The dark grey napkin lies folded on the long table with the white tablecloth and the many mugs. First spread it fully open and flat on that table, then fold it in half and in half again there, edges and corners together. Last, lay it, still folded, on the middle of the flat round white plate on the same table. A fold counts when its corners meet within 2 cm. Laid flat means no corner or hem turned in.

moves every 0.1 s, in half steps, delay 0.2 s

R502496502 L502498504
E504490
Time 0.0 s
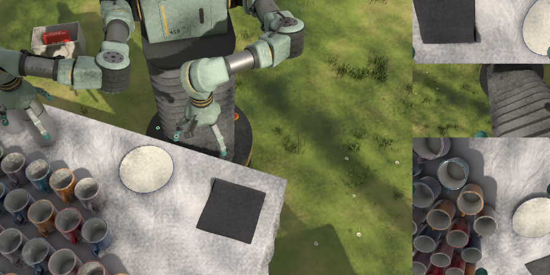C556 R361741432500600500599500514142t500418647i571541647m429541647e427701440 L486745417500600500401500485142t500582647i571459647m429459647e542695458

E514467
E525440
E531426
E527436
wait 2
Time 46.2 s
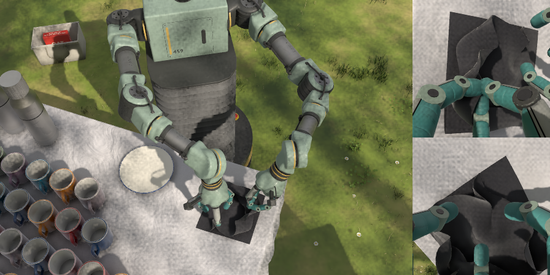C556 R492805383506598483488517598056t500464647i531518647m469518647e436735440 L520804388452584474419446476000t500505647i505497643m490494646e573760469

R510546500
R511534498
R510526500
R506518499498500500500
R502514502
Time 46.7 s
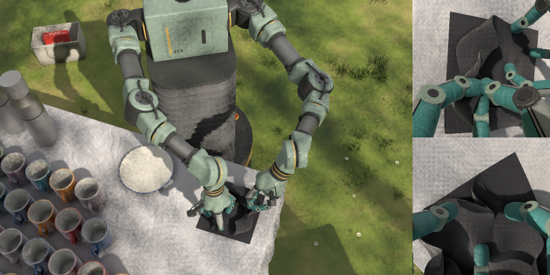C556 R494814382507599485486516598056t500464647i531518647m469518647e439741440 L520804388452584474419446476000t500505647i505497643m490494646e573760469

hold
hold
hold
Rt500503500i498498501m502498500
Rt500507499i494496499m508495498
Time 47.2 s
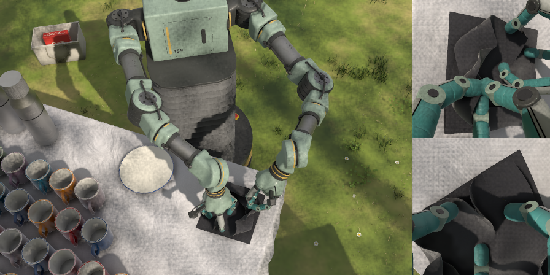C556 R495815382507599484486517598056t500464647i531518646m469518647e441743441 L520803388452584474419446476000t500505647i505497643m490494646e573760469

Rt500502500i499498501m502499500
Rt500507498i492495498m509495497
Rt500498500i501500501m498501500
Rt500502500i499499501m502499500
Rt500508498i492496498m509495497
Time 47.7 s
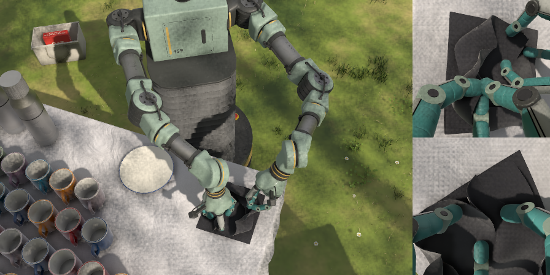C556 R495816382506599484486517598043t500470646i526515645m475514645e441743441 L520804388452584474419446476000t500505647i505497643m490494646e573760469

R497502504t500515495i484491494m517490493
Rt500514495i484491494m516490493
Rt500506499i493496498m507496498
Rt500487505i513507506m485509507
Rt500483506i517510507m480512508
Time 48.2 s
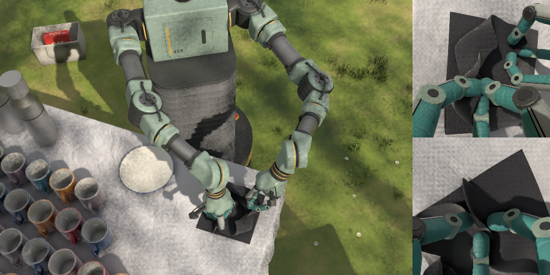C556 R495817382507598484486517598013t500483642i513507640m489506640e441744440 L520804388452584474419446476000t500505647i505497643m490494646e573760469

Rt500487504i513508505
Rt500499500i508505503m496502501
Ri506504503
R495502503t500507498i498499500m507496498
Rt500516494i484491493m520488491
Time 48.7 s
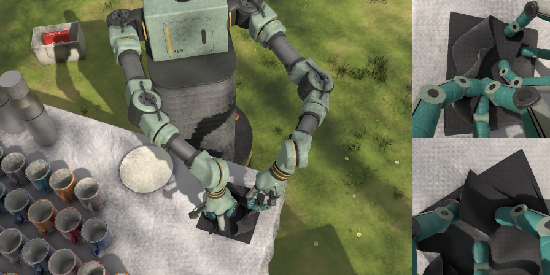C556 R495816382507598484486517598042t500470647i522512645m473516647e441743440 L520803388452584474419446476000t500505647i505497643m490494646e573760469

Rt500525488i472484483m531482481
Rt500523489i472484482m528484482
Rt500510496i487493493m513493493
Rt500504500i492497498m507498498
R495498503t500501502i496499501m503500501
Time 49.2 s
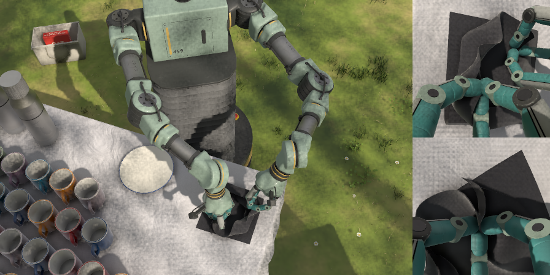C556 R495816382507598484486517598003t500489639i508503638m492502638e441744440 L520804388452584474419446476000t500505647i505497643m490494646e573760469

Rt500506499i490496497m509497497
Rt500505500i493497499m507498499
R495500503t500503500i494497499m506499499
Rt500499502i500500501m501501501
Rt500498502i503502502m498503502
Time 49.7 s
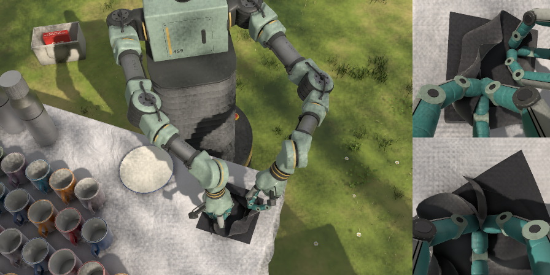C556 R495816382507598484486517598003t500490643i508504642m491504643e441744440 L520803388452584474419446476000t500505647i505497643m490494646e573760469

Rt500502501i499499500m502500500
Rt500510496i489494494m511495494
R495500503t500519489i478487484m522488484
Rt500524484i473484476m527485477
Ri473484477
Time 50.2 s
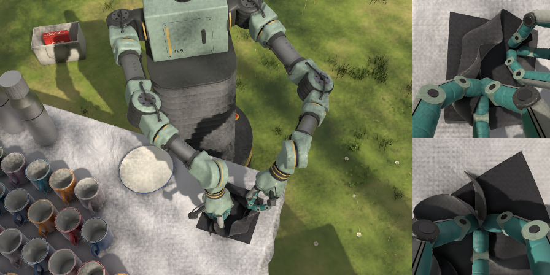C556 R494816382507598484486517598004t500490645i508505644m491504644e441744440 L520804388452584474419446476000t500505647i505497643m490494646e573760469

hold
Rt500521486m525491481
hold
hold
hold
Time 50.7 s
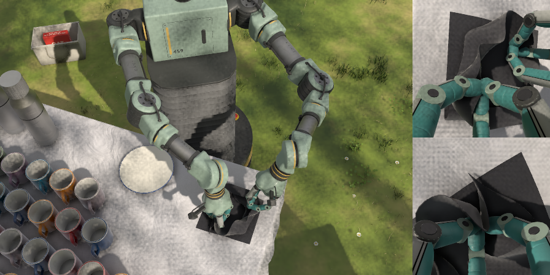C556 R494817382507598484486517598000t500493643i507507643m494498641e441744440 L520804388452584474419446476000t500505647i505498643m490494646e573760469

R495502503
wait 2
R495498503
R495492503
R495482505
R492470509
R489448516
R483424526i475482478
R481422527
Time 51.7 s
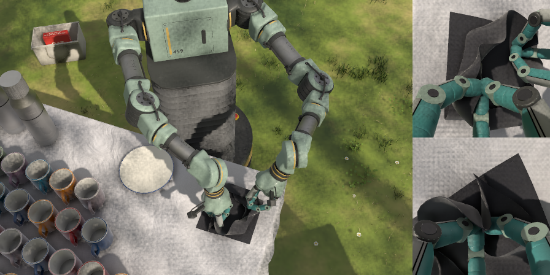C556 R494814382507598484486517598000t500492644i506507643m493497641e440743440 L520804388452584474419446476000t500505647i505498643m490494646e573760469

R484444522
Rt500522485
hold
hold
R498496502
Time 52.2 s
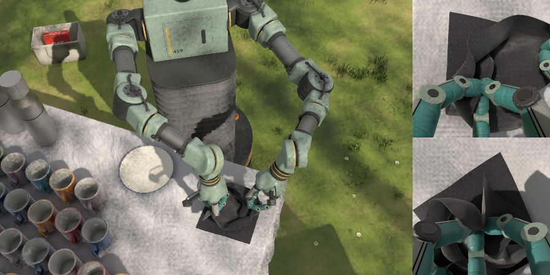C556 R491803386507598484486517598000t500492644i506507643m493497641e432733439 L520803388452584474419446476000t500505647i505497643m490494646e573760469

hold
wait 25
R498472522500504500500 L513470508495512495500
R499446540500506500500 L530444513490522490500
R499422555500508498500 L544420518484532485500
R499414563500510498500 L547414520485534483500
